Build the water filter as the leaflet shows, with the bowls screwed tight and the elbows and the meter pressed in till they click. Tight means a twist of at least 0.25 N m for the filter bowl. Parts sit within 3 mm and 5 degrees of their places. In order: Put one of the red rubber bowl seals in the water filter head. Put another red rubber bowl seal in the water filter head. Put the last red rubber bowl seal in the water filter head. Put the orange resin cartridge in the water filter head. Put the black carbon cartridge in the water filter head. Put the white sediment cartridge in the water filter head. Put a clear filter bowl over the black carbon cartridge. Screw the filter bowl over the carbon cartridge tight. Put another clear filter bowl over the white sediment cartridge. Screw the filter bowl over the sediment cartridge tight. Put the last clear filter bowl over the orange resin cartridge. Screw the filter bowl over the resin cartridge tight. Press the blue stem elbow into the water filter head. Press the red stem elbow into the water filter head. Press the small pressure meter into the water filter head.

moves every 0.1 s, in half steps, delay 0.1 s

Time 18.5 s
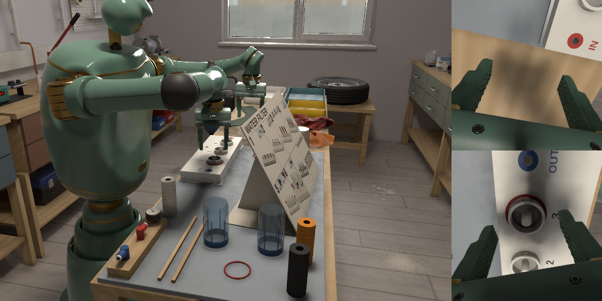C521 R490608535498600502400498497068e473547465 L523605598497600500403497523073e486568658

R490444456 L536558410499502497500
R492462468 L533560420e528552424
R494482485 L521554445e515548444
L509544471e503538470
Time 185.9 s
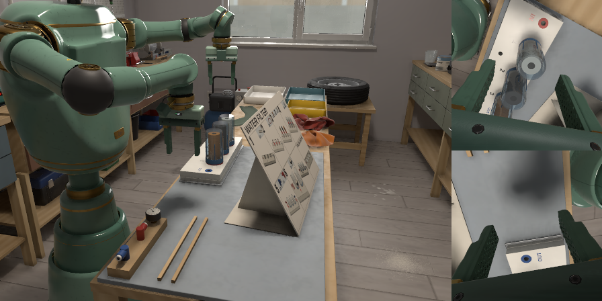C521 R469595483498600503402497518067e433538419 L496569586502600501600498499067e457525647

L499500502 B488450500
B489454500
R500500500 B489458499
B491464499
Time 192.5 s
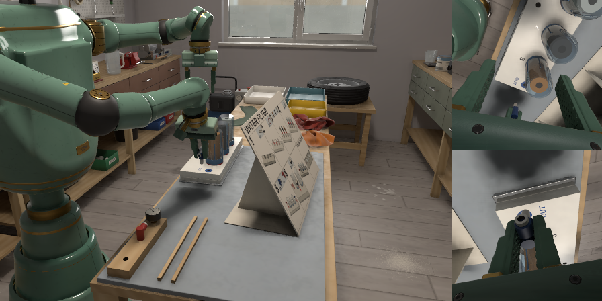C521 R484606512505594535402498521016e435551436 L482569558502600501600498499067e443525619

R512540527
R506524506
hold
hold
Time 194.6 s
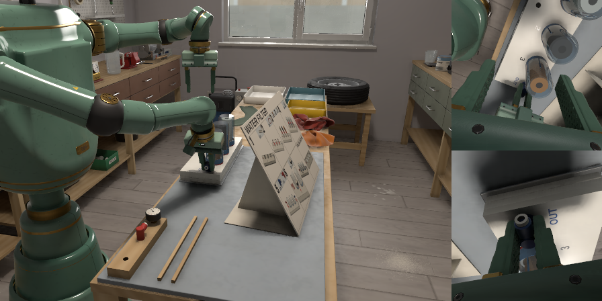C521 R487620520506593535402498521016e433557449 L482569558502600501600498499067e443525619

R498504499
R498500499
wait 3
R498500499500502500515
R498500499500502500514
R498498499
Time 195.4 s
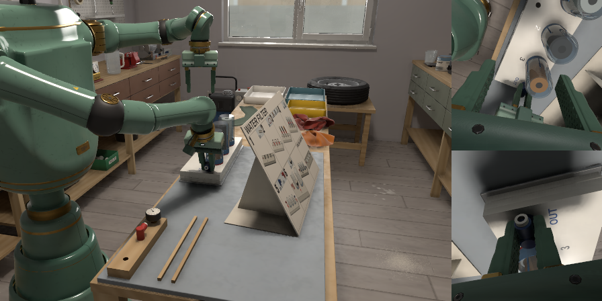C521 R487620520506593535402498521030e433557449 L482569558502600501600498499067e443525619

hold
hold
hold
R498480495
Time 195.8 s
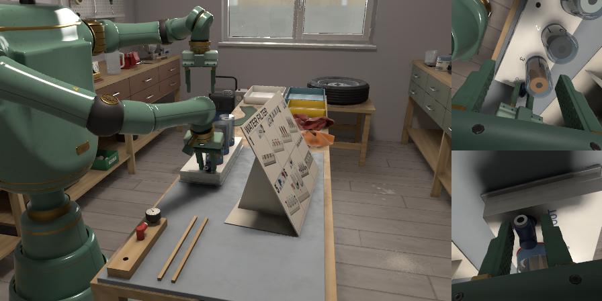C521 R487620520506593535402498522030e433557449 L482569558502600501600498499067e443525619

R497460485
R497444464
R496436445 L497500496500498500469
R496432425 L495506479502492501500
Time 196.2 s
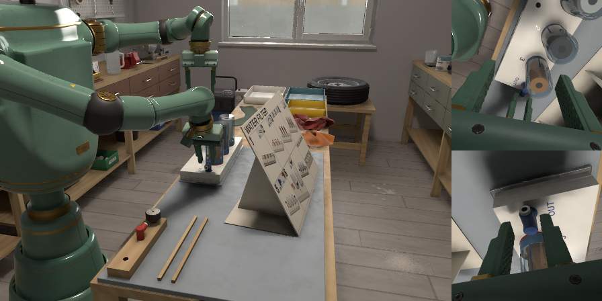C521 R487611515507593535402499522030e435554443 L482569558502600501600498499063e443525619

R497434409 L491516458503484499500
R499440399 L485526432504468500500
R500444397 L479532413506454501500
R502442396 L475532401506442501500
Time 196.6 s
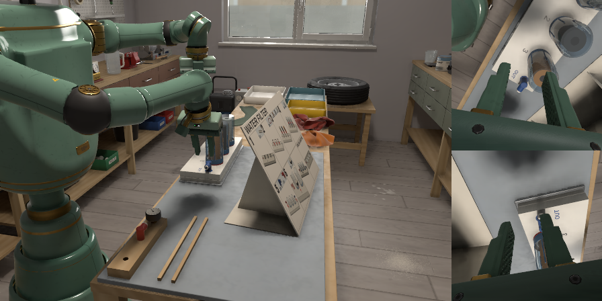C521 R486597495507593535402499522030e434547423 L479574547501600504598499517036e449525614

R504444397 L474530399506434501500
R502442396 L472532398507426504500
R501442395 L472536398506420506500
R502442394 L471538399505418507500
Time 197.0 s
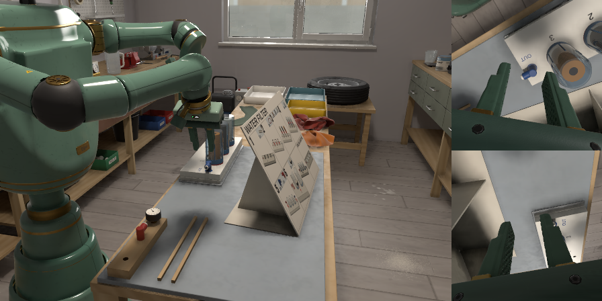C521 R487583470507593535402499522030e428538403 L472582523494599509572498570036e464523589

R502446394 L469536403505418507500
R503448395 L471534404502418508500
R511454394 L472534402502416508500
R533476406 L474534403500416509500
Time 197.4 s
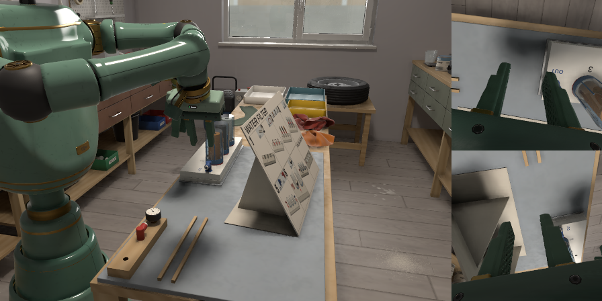C521 R488573450506593536402499521030e422532394 L465589505484598507526498597036e468524574

R551500423 L476534402497416510500
R554514452 L479534402497416510500e500514438
R546518479 L480532400495416509500e497512439
R524512493 L477534393493418508500e494518437
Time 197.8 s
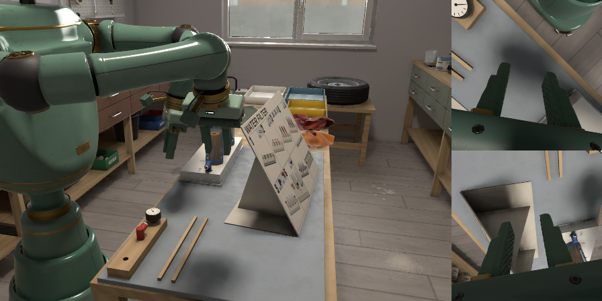C521 R499574435505593536402497521030e425529397 L459598480476597492456497590036e469527555

R507504499 L476538391492420507500e489522432
L474538390492424507500
L475536392491428504500
L477542401492438502500
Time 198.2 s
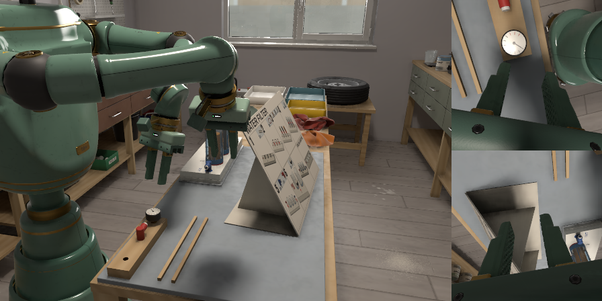C521 R500574435506593535402498521030e425529398 L453605458480595477418497558036e466531542

L480544411492450502500
L487540436493464501500
L494532462494476499500
L498518483
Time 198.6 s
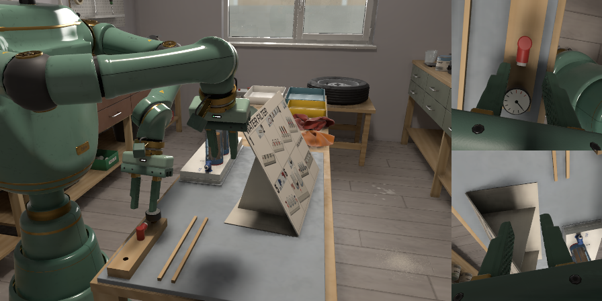C521 R500574435506593535402498521030e425529398 L449615440489594467403498526036e460537526

L500506496498496499500
hold
hold
L500512488500498500500
